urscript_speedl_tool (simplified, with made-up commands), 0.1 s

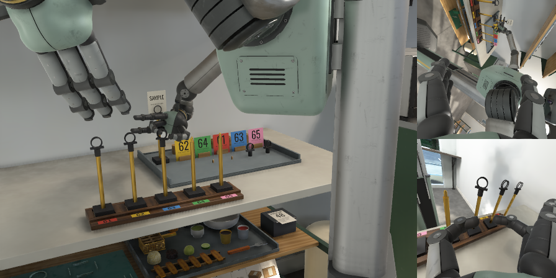R -143 338 1275, -18 12 -98, -94 -31 14, 22, tips 0 -21 129, 23 101 131, 0 19 131, -23 101 131. L -132 32 531, 18 47 86, -9 -87 49, 126, tips 0 76 145, 23 -74 147, 0 -74 147, -23 -74 147. Base. Camera 527, -1 27 96, 100 3 0

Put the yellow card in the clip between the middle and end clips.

right: speedl(in_tool([-0.017, 0.001, -0.060, -0.04, -0.35, -0.52]), a=5)
right: rq_move(209)
right: set_thumb([0.000, 0.000, 0.000])
right: set_index([0.000, 0.000, 0.000])
right: set_middle([0.000, 0.000, 0.000])
right: set_ring([0.000, 0.000, 0.000])
left: speedl(in_tool([0.000, 0.000, 0.000, 0.00, 0.00, 0.00]), a=5)
left: rq_move(0)
left: set_thumb([0.000, 0.000, 0.000])
left: set_index([0.000, 0.000, 0.000])
left: set_middle([0.000, 0.000, 0.000])
left: set_ring([0.000, 0.000, 0.000])
set_base([0.000, 0.000, 0.00])
